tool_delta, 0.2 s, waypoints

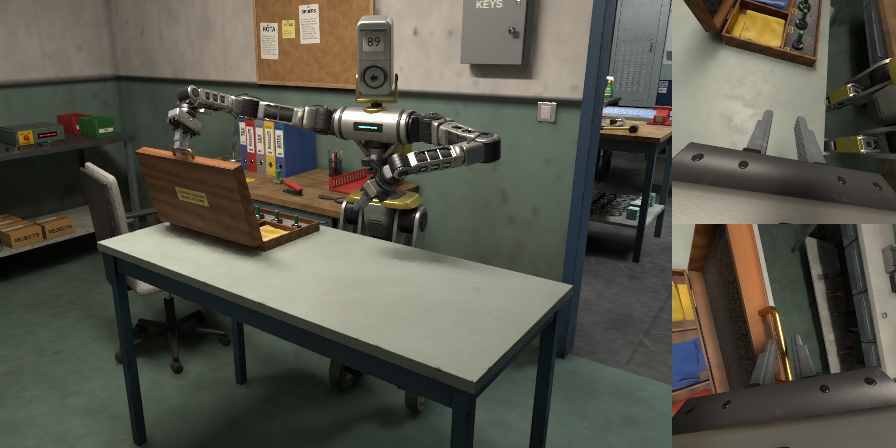R -513 344 1916, -3 76 -65, -51 -57 -64, 21. L 73 522 1839, -55 71 44, 62 0 78, 30. Base. Camera 680, 0 30 95, 100 1 0

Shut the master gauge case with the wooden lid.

R500501503500500500510 L500500500 B500500500
